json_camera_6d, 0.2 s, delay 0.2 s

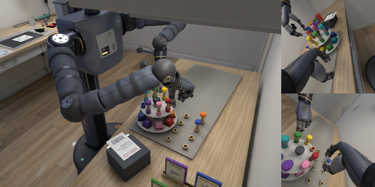R 144 30 832, 6 79 61, 69 -48 55, 31, tips 15 24 125, 23 70 125, 7 70 125, -10 40 66, -21 39 60. L 88 -32 1088, 4 82 57, -1 -57 82, 41, tips 16 -19 124, 23 -74 125, 6 -75 125, -10 -41 66, -22 -38 59. Base. Camera 1479, -4 -82 -58
{"right": {"position": [0.144, 0.030, 0.832], "rotation": [-0.724, -0.382, 0.575, 0.687, -0.477, 0.548], "gripper": 0.031, "thumb": [0.015, 0.024, 0.125], "index": [0.023, 0.070, 0.125], "middle": [0.007, 0.070, 0.125], "ring": [-0.010, 0.040, 0.066], "little": [-0.021, 0.039, 0.060]}, "left": {"position": [0.088, -0.032, 1.088], "rotation": [-0.999, 0.041, 0.012, -0.014, -0.574, 0.819], "gripper": 0.041, "thumb": [0.016, -0.019, 0.124], "index": [0.023, -0.074, 0.125], "middle": [0.006, -0.075, 0.125], "ring": [-0.010, -0.041, 0.066], "little": [-0.022, -0.038, 0.059]}, "base": [0.000, 0.000, 0.000]}

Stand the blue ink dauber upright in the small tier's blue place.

{"right": {"position": [0.170, 0.047, 0.842], "rotation": [-0.583, -0.456, 0.673, 0.809, -0.403, 0.428], "gripper": 0.031, "thumb": [0.015, 0.024, 0.125], "index": [0.023, 0.070, 0.125], "middle": [0.007, 0.070, 0.125], "ring": [-0.010, 0.040, 0.066], "little": [-0.021, 0.039, 0.060]}, "left": {"position": [0.088, -0.032, 1.088], "rotation": [-0.999, 0.040, 0.012, -0.013, -0.574, 0.819], "gripper": 0.041, "thumb": [0.015, -0.019, 0.124], "index": [0.023, -0.074, 0.125], "middle": [0.006, -0.075, 0.125], "ring": [-0.010, -0.041, 0.066], "little": [-0.021, -0.038, 0.059]}, "base": [0.000, 0.000, 0.000]}
